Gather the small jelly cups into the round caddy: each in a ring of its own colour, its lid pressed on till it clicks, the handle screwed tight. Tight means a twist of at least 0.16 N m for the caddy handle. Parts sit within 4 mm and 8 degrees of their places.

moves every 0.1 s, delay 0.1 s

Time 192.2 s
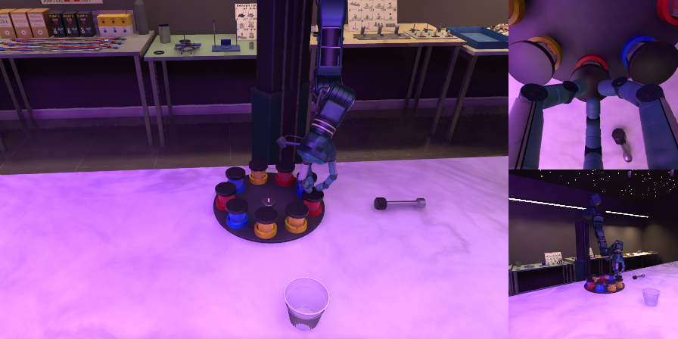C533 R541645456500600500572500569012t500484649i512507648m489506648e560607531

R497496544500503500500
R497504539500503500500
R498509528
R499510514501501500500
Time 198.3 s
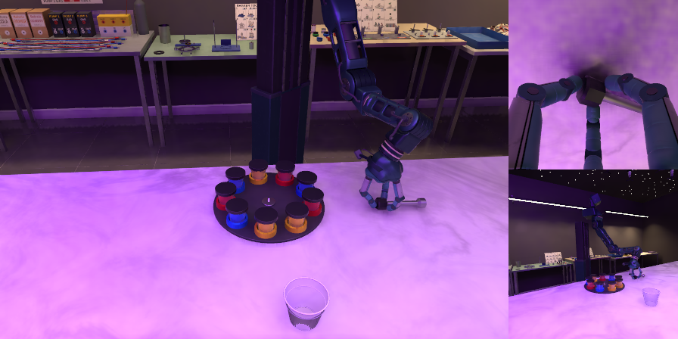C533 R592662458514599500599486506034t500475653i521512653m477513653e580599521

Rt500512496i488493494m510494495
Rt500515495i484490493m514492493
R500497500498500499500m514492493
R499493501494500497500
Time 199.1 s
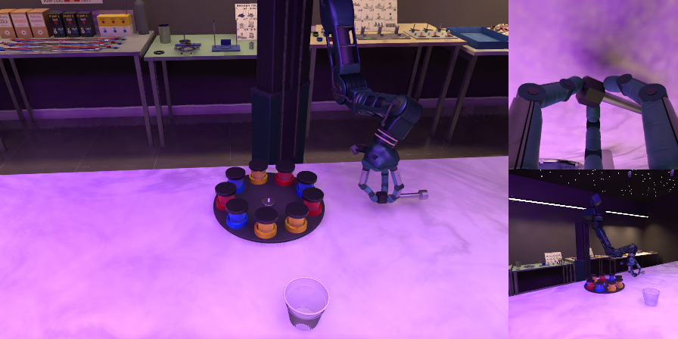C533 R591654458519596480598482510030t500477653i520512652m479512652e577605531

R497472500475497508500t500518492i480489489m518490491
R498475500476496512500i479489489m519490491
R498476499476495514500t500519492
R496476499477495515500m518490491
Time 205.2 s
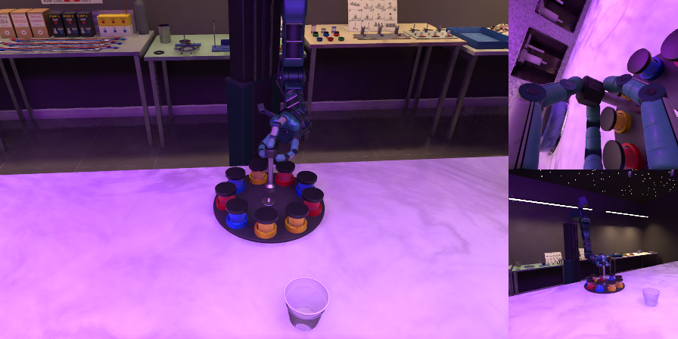C533 R513625464459517410507599515030t500478653i520511652m479512652e537614582

R498512501498500501500i479491490
R499509500498500500500t500521490i479491490
R500506500i479491490
R500505501i479491490
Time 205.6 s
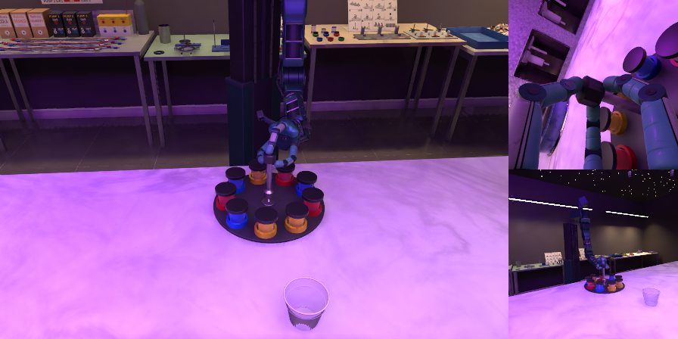C533 R512629464459514410507599512030t500478653i520511652m479512652e537614580

R500504501i479491490
R500504500i479491490m517491493
R500504500i479491490m517491493
R500504500i479491489m517491492
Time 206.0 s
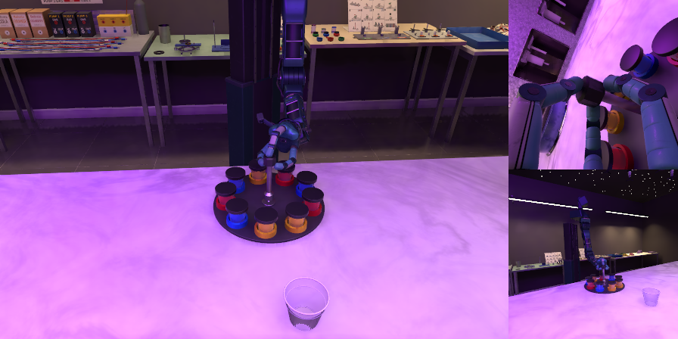C533 R512631464459514410507599513030t500478653i520511652m479512652e537614579

R500504500i479491490m517491492
R500503499500502500500i479491490m517491492
R501501499500505500500i479491490m517491492
R501500499500509500500i479491490m517491492
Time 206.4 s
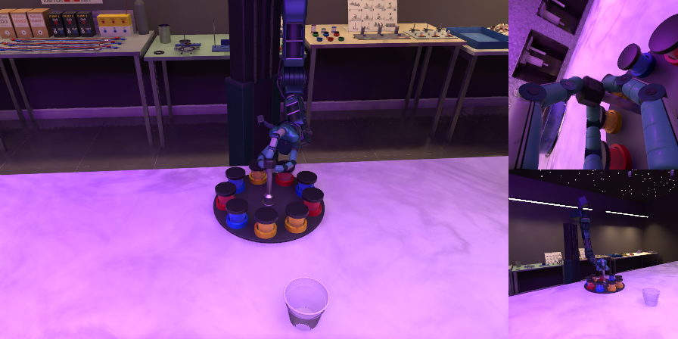C533 R513632464457514411507599512030t500478653i520511652m479512652e537614578

R501500498500513500500i479491490m517491492
R502500498500515500500i479491490m517491492
R502500498500516500500i479491490m517491492
R502500497500516500500i479491490m517491492
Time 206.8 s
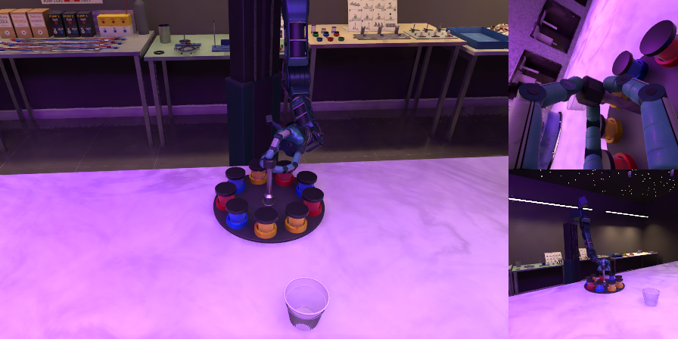C533 R513632464441514420509599511030t500478653i520511652m479512652e540611571

R502501497500516500500t500521489i479491490m517491492
R501500498501513500500i479492489m517491492
R500500499501507500500i479492489m517492492
Ri479492489m517492492
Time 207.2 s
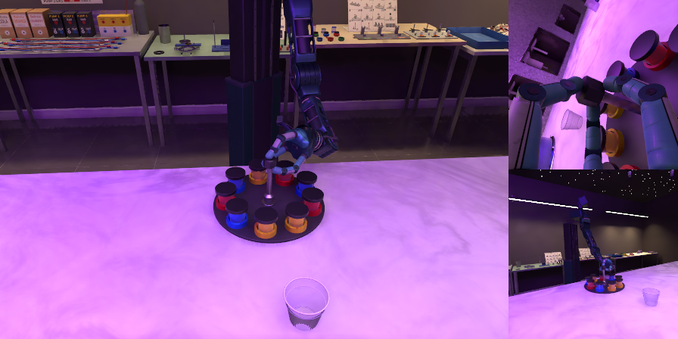C533 R513632464426514434511599509029t500477652i520511652m479512652e546604556

Ri479492490m516492492
Ri479492490m516492492
Rt500512495i488495495m509495496
Rt500501500i499499500m501499500
R500499500t500499500i501500500m499500500
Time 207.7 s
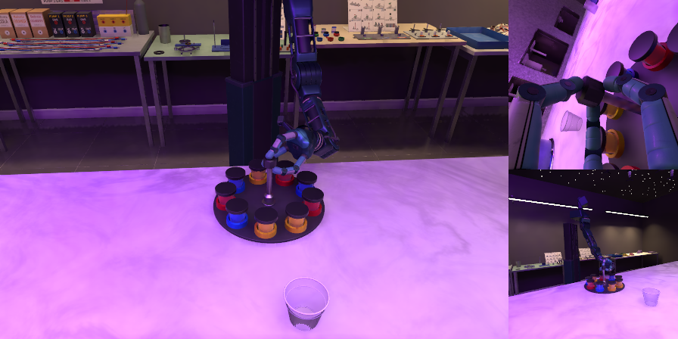C533 R513632464426514434511599509030t500477653i520511652m479512652e546604556

R500498499t500499500i501501500m499501500
R499497499t500499500i501501500m499501500
Rt500498500i502501500m498501500
R499497500500502498500t500492500i506504500m493504500
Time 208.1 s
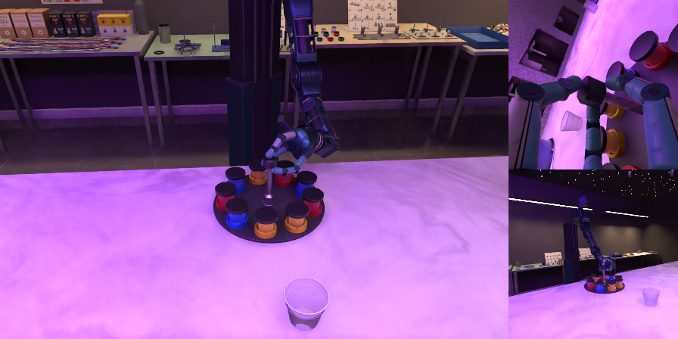C533 R513632464426514434511599509036t500475653i523513653m476514652e546604557

R499497499502506495500t500489500i511506499m489507500
R500498498504509491500i509505499m489506499
R500499498505511487500i504503500m496502500
R500498498506512484500
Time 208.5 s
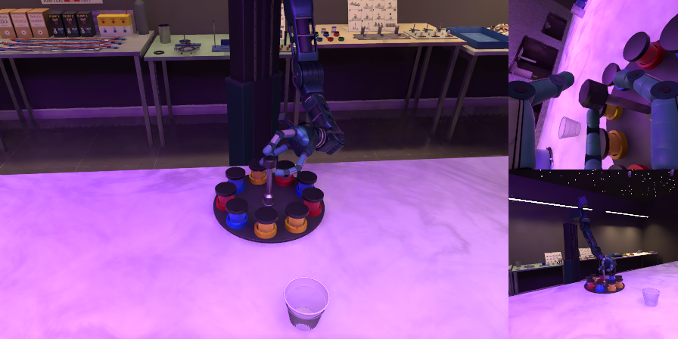C533 R513631463421527445525596511059t500464653i532519652m466520652e548603554

R500498499507512482500m502499500
R500498499507511481500
R499498499507509480500
R498497499507507479500
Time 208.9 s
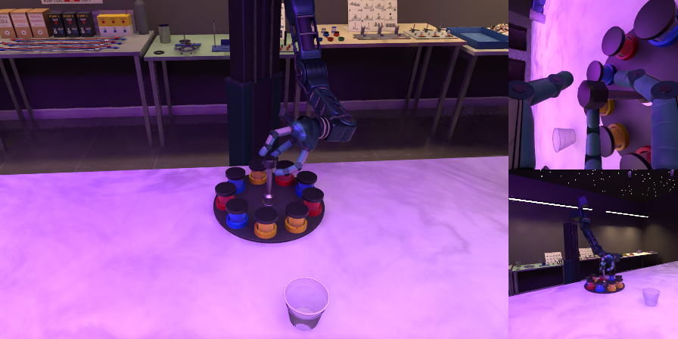C533 R513631463425554461552584515058t500464653i532519653m467519652e549600550

R498497499507506478500
R498498498508503478500
R498498498508501479500
R498498499508499479500
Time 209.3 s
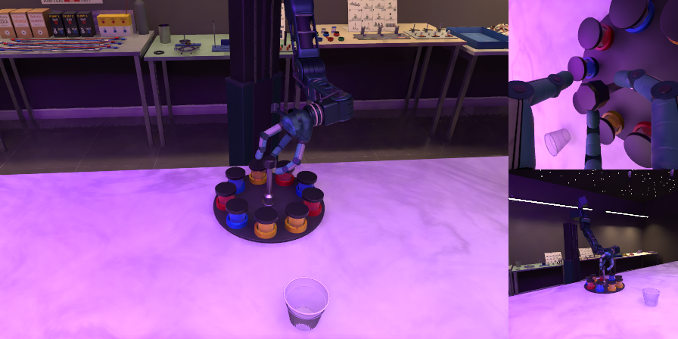C533 R512631463445579473577561520057t500464653i532519653m467519652e546598547

R498498500508496479500
R497498499508493480500
R497498499508491481500
R497498499508489481500
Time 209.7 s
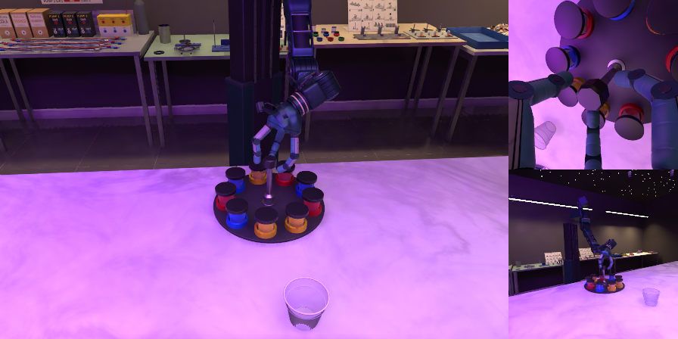C533 R512631463473594480589532533057t500464653i532519653m468519652e540596544

R498499499509488482500
R498499498509487484500
R498499498510486485500
R498500499511487485500
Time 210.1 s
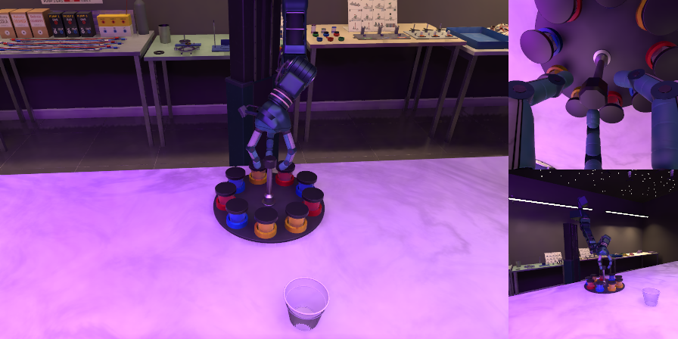C533 R512630462500600491585504553057t500464653i532519653m468519652e532592540

R498500498513488486500
R498500498514489487500
R498499497515492489500
R499502498512490493500
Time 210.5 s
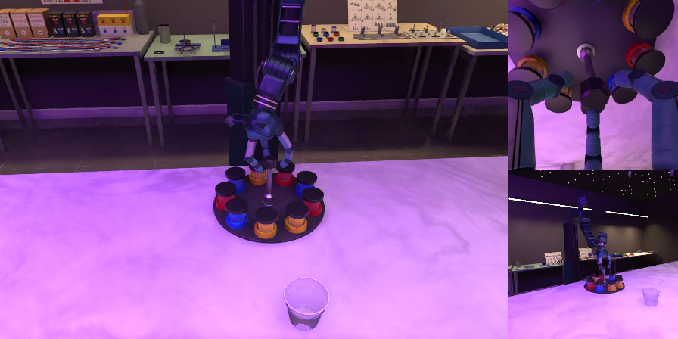C533 R512631462518598511575480563057t500464653i532519653m468519652e526584533

R500507499506483497500
R501513500502477499500
R501513500500474500500
R501513500499477500500
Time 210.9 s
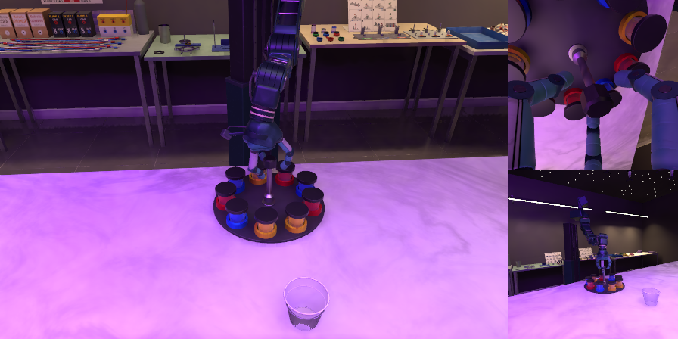C533 R512635462515595526550470581057t500464653i532519653m468519652e523574527

R501515500499482500500
R501512499499488500500
hold
R500501500
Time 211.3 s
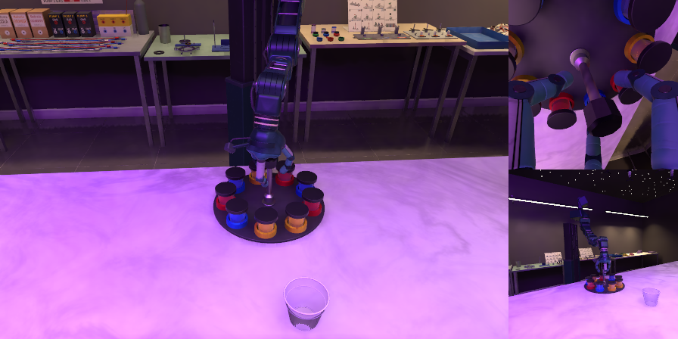C533 R512639462510596527534471589057t500464653i532519653m468519652e523575527

hold
hold
R500502500500500500500t500506500i495497500m504498501
R501505500
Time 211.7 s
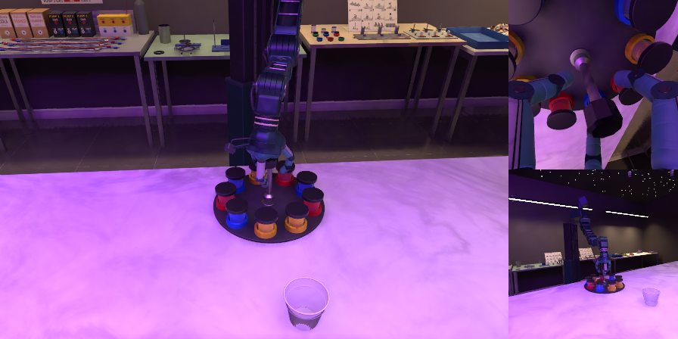C533 R512639462510596527534471589057t500464653i532518653m468519652e523575527

R501506500t500506499m504498500
R500506500t500506500i495497500m505497500
R500505500t500506500i495497500m505497500
R500505500t500505500i495497500m505497500
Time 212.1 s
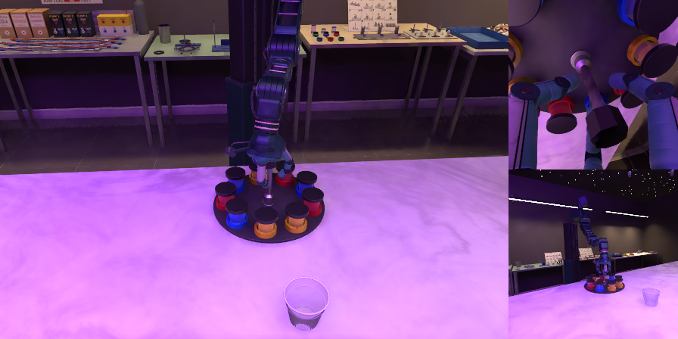C533 R512642462510596527534471589043t500472653i526515653m473516653e524575527

R500505500t500506500i495497500m505497500
R500505501t500506500i495497500m505497500
R500504500t500505500i495497500m505497500
R500504500t500506500i495497500m505497500
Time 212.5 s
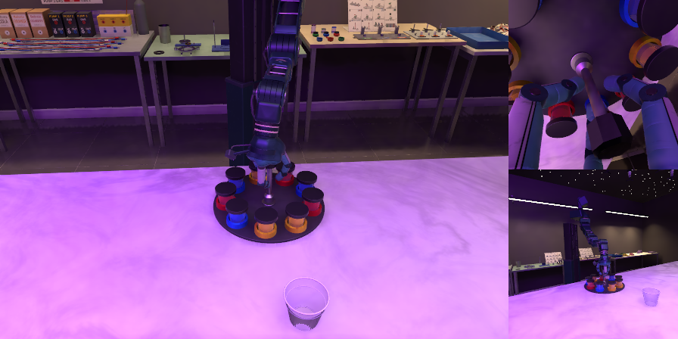C533 R512644462510596527534471589027t500481653i519511653m480512653e523574527

R500503500t500506500i495497500m505497500
R500503500t500506500i495497500m505497500
R500502500t500506500i495497500m505497500
R500502501t500500499i495497499m505497499
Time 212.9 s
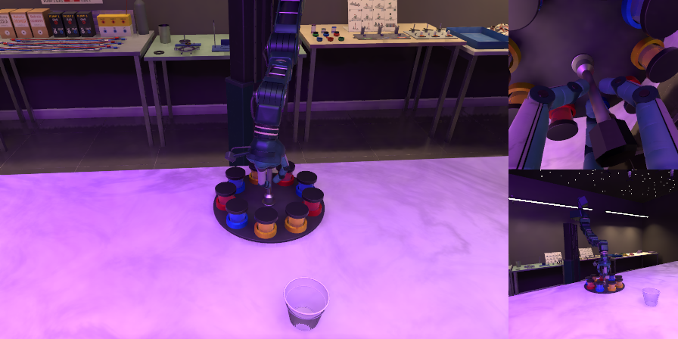C533 R512645462510596527534471590014t500487653i513508653m485508653e523573526

R501503501i495497499m505497499
Rt500502499i498499499m502499499
R501502501t500509497i492496496m507496496
Rt500515494i486491491m514492492
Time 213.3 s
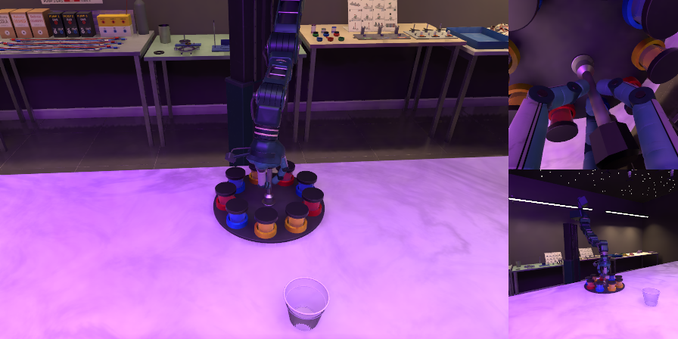C533 R512646462510596527534471590012t500486653i512507653m487507653e523573526

R500502500500501500500t500518491i481489487m518489488
R500501501500504500500
R500501501500509500500t500515492m518489488
R500501502501517500500i482489488
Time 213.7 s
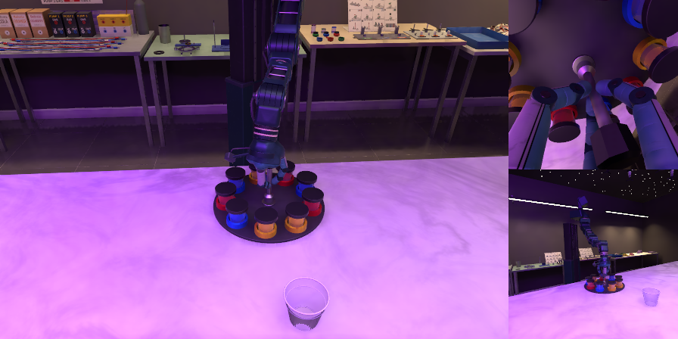C533 R512646462511596526538471588009t500489652i511506652m488507652e523573526

R500501502501535499500i482489488
R499501503501551499500
R500501503500558500500
R501501504501560501500
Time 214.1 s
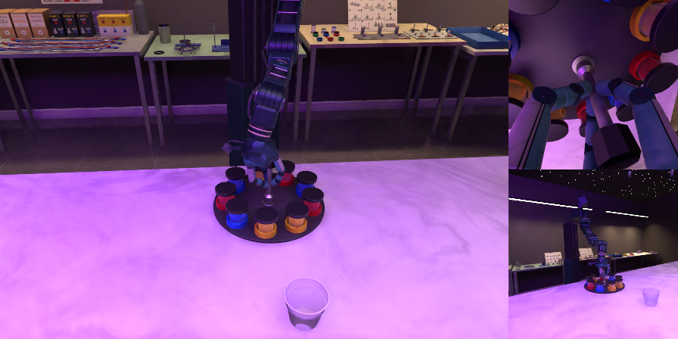C533 R511646462525595516579470554009t500489652i511506652m488507652e523573526

R501500503501560500500
R502500503501560500500
R502500503500560500500
R503500502500559500500
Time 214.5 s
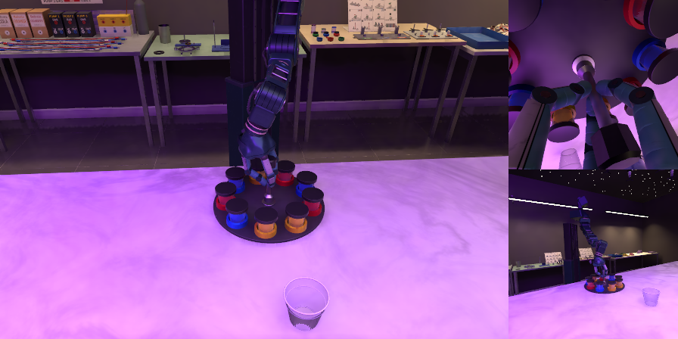C533 R512646463527596488588471462009t500489652i511506652m488507652e523575527

R503500501501560499500
R503500501501560499500
R503500500500560499500
R503500499500559499500
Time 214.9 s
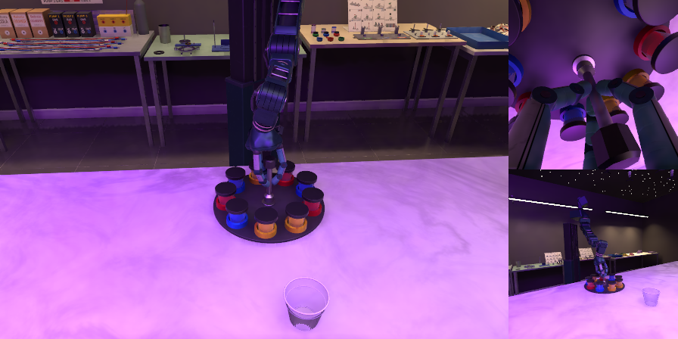C533 R512646463511596473537471412009t500489652i511506652m488507652e524575527

R503500499500560499500
R502500498500560499500
R502500498500559499500i482488488
R501500497499560499500
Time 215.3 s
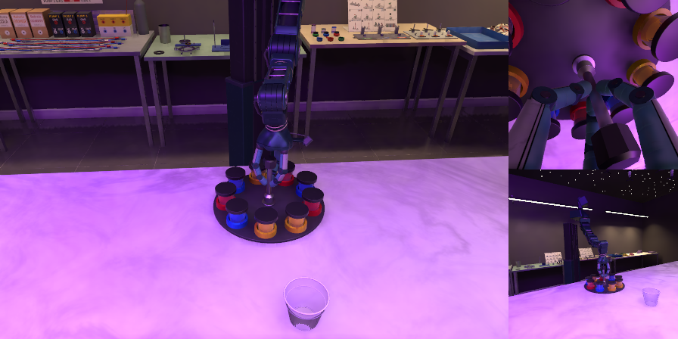C533 R513647463483596476446471421009t500489652i511506652m488507652e524575527

R501500497499560499500
R500500497499560499500i482488488m517489489
R499500497500560499500i482488488m517489489
R499499497500560500500i482488488m517489489
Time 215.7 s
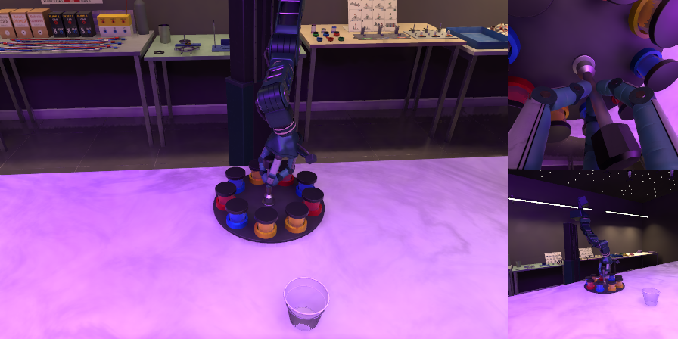C533 R513647463471596495406471481009t500489652i511506652m488507652e524574527

R498499498499560500500i482488488m517489489
R498499498499560500500i482488488m517489489
R497499499499560500500i482488488m517489489
R497499500499560500500i482488488m517489489
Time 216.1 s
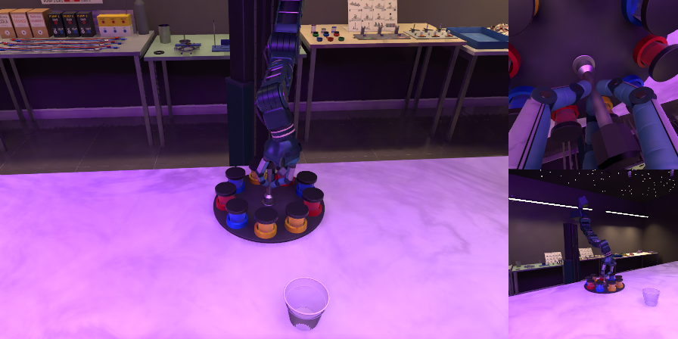C533 R513647462480595522433470568009t500488652i511506652m489507652e523572526

R497499500499560501500i482488488m517489489
R497499501500556501500i482488488m517489489
R498499501499536501500i482488488m517489489
Ri482488488m517489489
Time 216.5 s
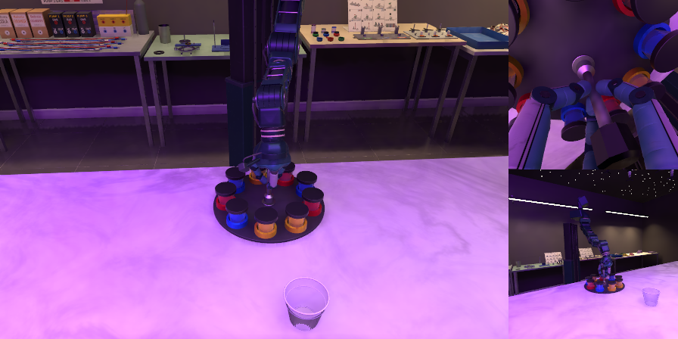C533 R512647462499596530494470595009t500488652i511506652m488507652e523573526

R500499501500502500500i482487488m517489489
Ri482487488m517489489
Ri482487488m517489489
Rt500512494i486490491m513491492
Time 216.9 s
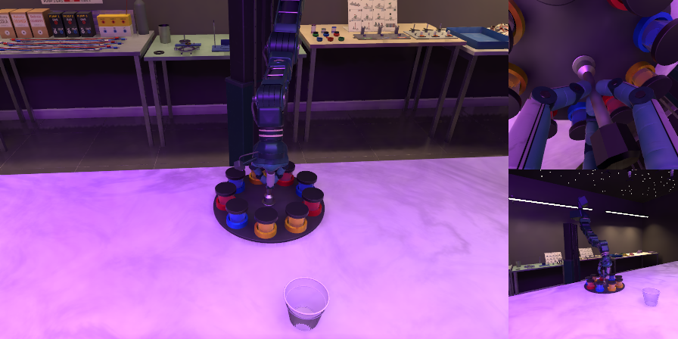C533 R512647462500596529499471596009t500489652i511506652m488507652e523573526

R500499501500499501500t500504498i495497497m505497497
R500499501500497501500t500499500i501500500m499500500
R501499501500492500500t500499500i501501500
R501500501500486500500t500498500i501501500m499501500
R501500502500470500500t500498500i502501500m498501500
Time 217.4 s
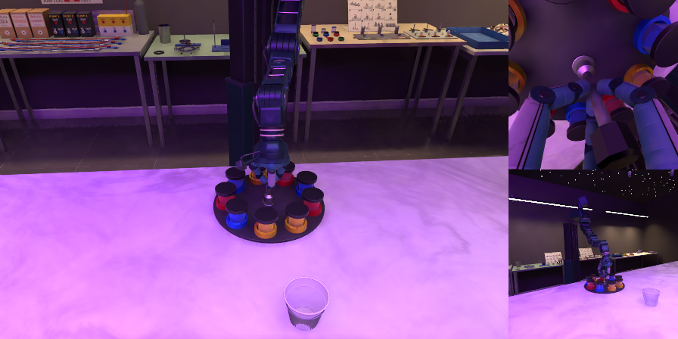C533 R512646462498596529494471596013t500486653i513507653m487508653e523573526

R502500502501454500500t500495500i503502500m496502500
R503500502501446500500m497502500
R502499501500445500500t500496499
R501500501499445499500t500499500
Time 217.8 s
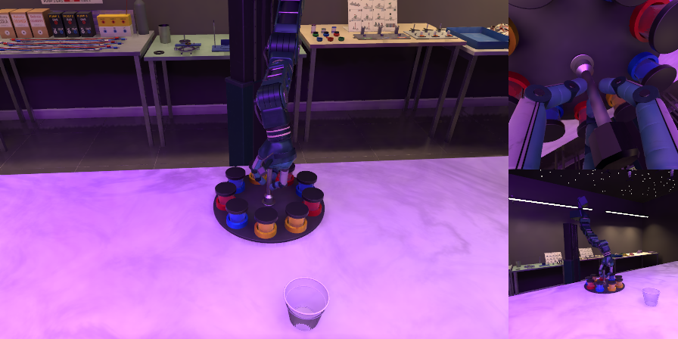C533 R513646463479595522434470568021t500481653i516509653m484509652e524574526

R501500502500445499500
R500500502500445500500
R500499502500445500500
R500499502500445500500
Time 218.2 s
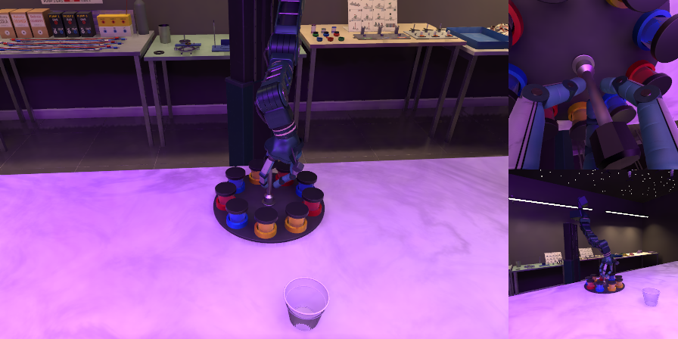C533 R513647463471596502405471507022t500481653i516509653m483510652e524575527

R499499502500444500500
R498500502501445500500
R498500502501445501500
R499499501500445501500
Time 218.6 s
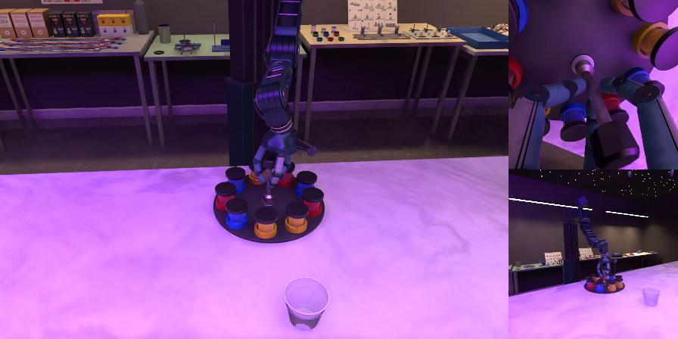C533 R512646463479596480430471435022t500481653i516509653m483510652e523575527

R499500501500444500500
R499500500500444500500
R499500500500445500500
R499500499500445501500
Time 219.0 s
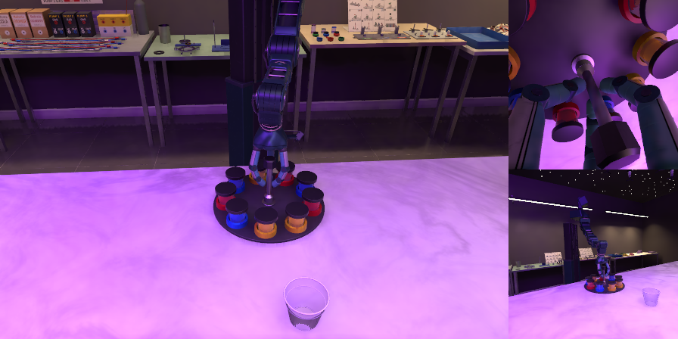C533 R512646463501595470501470405022t500481653i516509653m483510652e523575527

R498500499500445501500
R499499499501445501500
R499499499500445501500
R500500498500444500500
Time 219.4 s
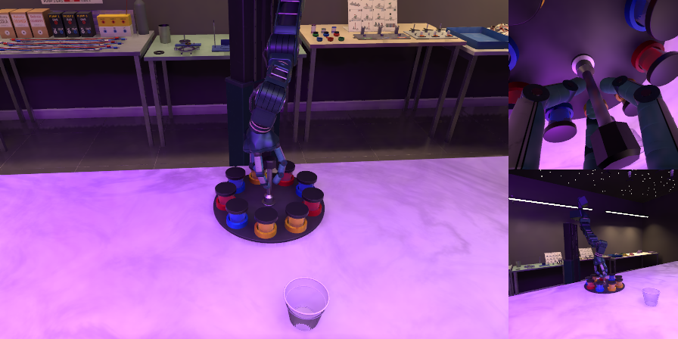C533 R512646463524596483577471443022t500481653i516509653m483510652e523574527

R500501498500444500500
R500499497499445501500
R501500498499446501500
R501500499500445500500
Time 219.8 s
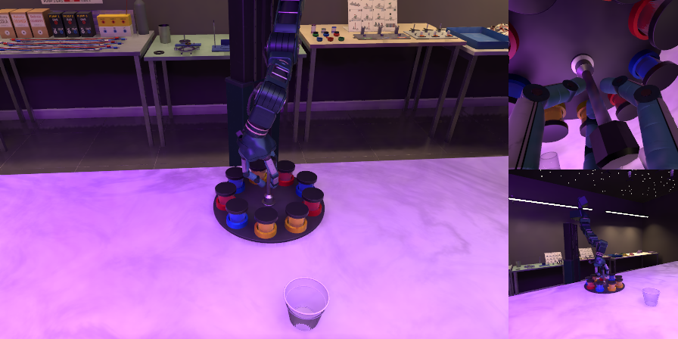C533 R512646462529596506594471519022t500481653i516509653m483510652e523574526

R501500499500445500500
R501500498499445500500
R502500498499448500500
R500500499499467500500
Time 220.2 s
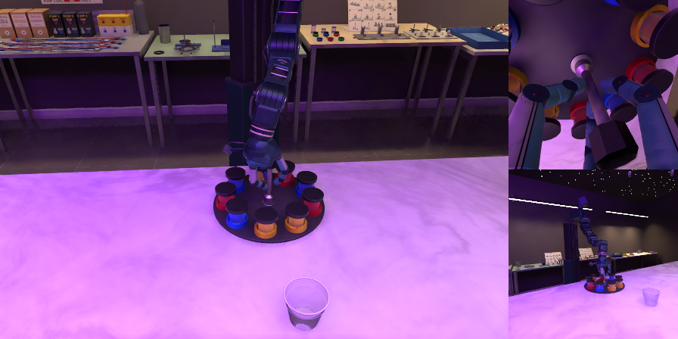C533 R512646462518595524558470576022t500481653i516509653m483510652e523573526

hold
R499501501500499500500
R500500500
hold
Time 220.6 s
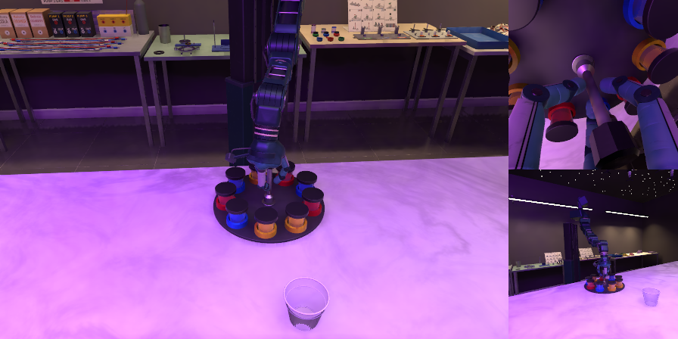C533 R512646462510596527533471590022t500481653i516509653m483510652e523573526

hold
Rt500503500i497498500m502499500
R500500501t500506500i495497500m504497500
hold
Rt500506500i495497500m505497500
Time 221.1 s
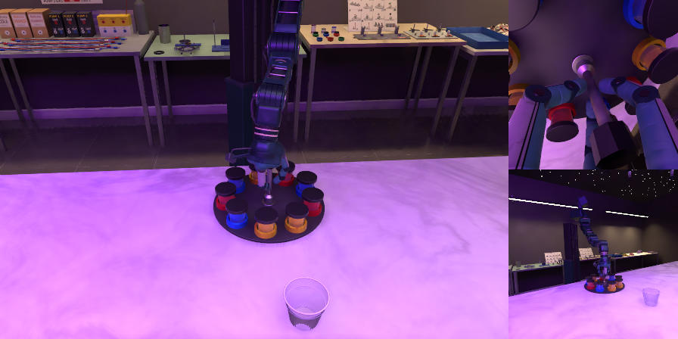C533 R512646462511596527534471589017t500483653i514508653m485509653e523573526

Rt500501500i499499500m505497500
Rt500502499i498499499m501499500
Rt500508496i491495494m508496495
Rt500513494i485491491m513493492
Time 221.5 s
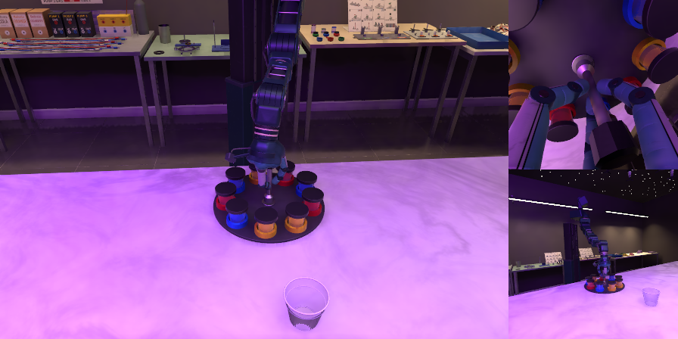C533 R512646462511596527534471589011t500486653i512507653m488507653e523573526

R500500500500501500500t500513494i485491491m513492492
R500500501500508500500t500512494
R500501501500519500500
R500501502501536500500
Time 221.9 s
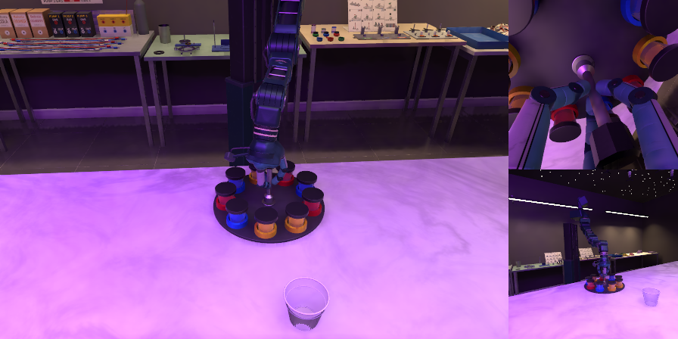C533 R512646462513596526541471586009t500487653i511506653m489507652e523574526

R499501503501551500500t500512494i485491491m514492491
R499501503500558500500t500514493i483490490m516491490
R500501503500560500500t500515492i481489488m518490489
R501500503501560500500i480488487m518490488
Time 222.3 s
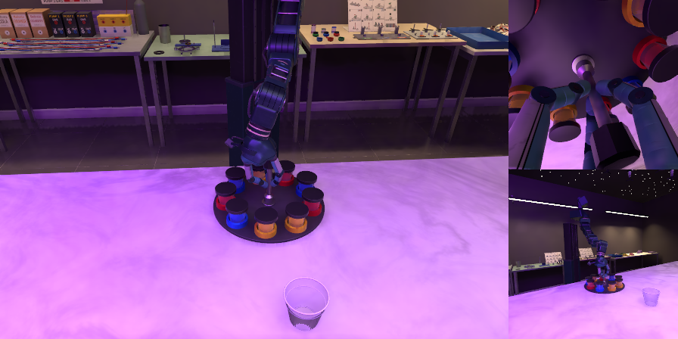C533 R512647462528596510589471535009t500487652i511506652m489506652e523574527

R501500503501560500500
R502500503501559500500i481489488
R502500503501559500500
R503500502501560499500
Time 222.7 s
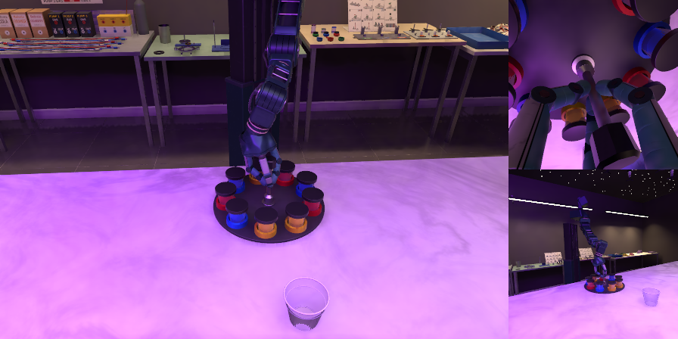C533 R512647463523596482578471444009t500487652i511506652m489506652e524575527

R503500502500560499500
R503500501500559499500
R503500500500559499500
R503500500500559499500
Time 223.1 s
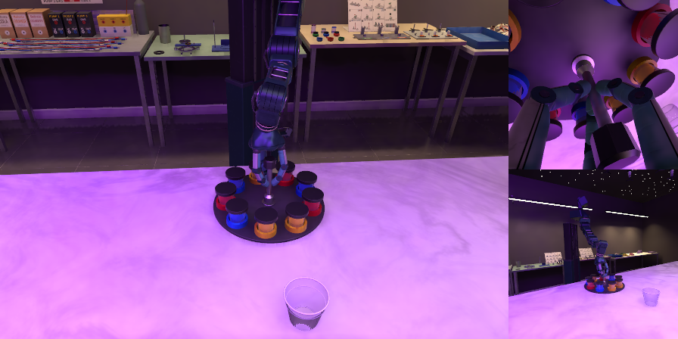C533 R512647463504595471516470406009t500487652i511506652m489506652e524576528

R503500499500559499500
R502500499500559499500
R502500498500560500500
R501500498500560500500
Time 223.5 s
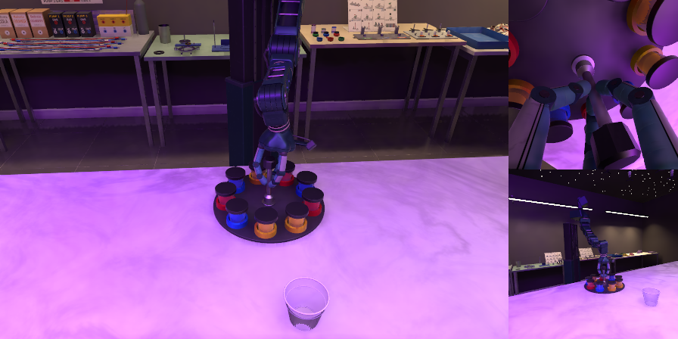C533 R513647463478595480429470436009t500488652i511506652m489506652e524575527

R501499498500559499500
R500499498499559499500
R500500498499559500500
R499499498499560500500
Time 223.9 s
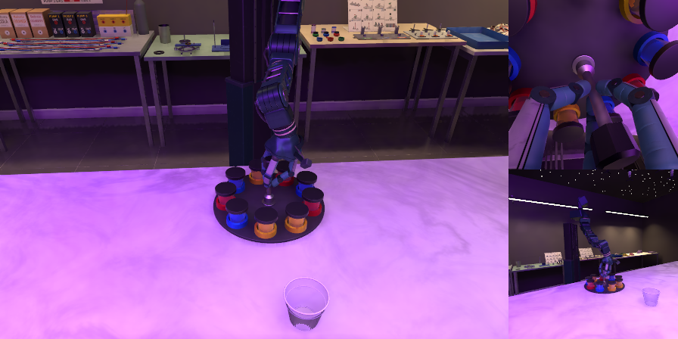C533 R513647462471596505405471514009t500488652i511506652m489506652e524574526

R499499499500559500500
R498499499500559500500
R498499499500560501500
R498499500500560501500
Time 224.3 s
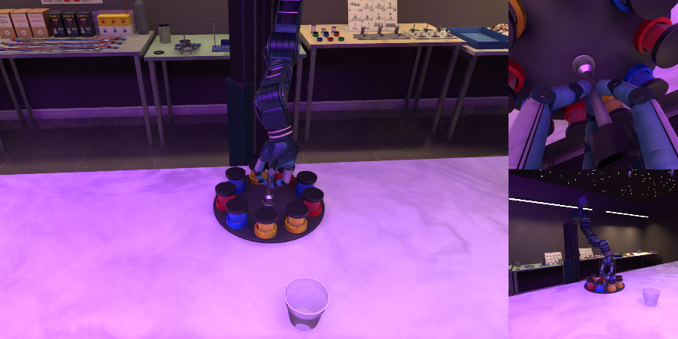C533 R512647462486595526451470582009t500487652i511506653m489506652e523572526

R498499500499555501500
R499499501499534501500
R500499501500512501500
hold
